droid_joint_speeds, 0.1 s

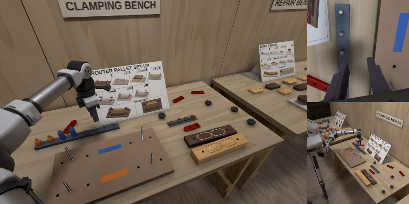R joints -48 100 85 82 80 96 38, 816 66 140, 0 0 -100, -95 -31 0, 31. Torso joints 554. Base. Head -18 36. Camera 253 -28 582, 77 -26 -58, -32 -95 0

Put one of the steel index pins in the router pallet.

[0.15, -0.18, 0.17, -0.50, 0.16, -0.20, -0.02, 0.72, 0.000, 0.000, 0.000, 0.00, 0.00, 0.00]
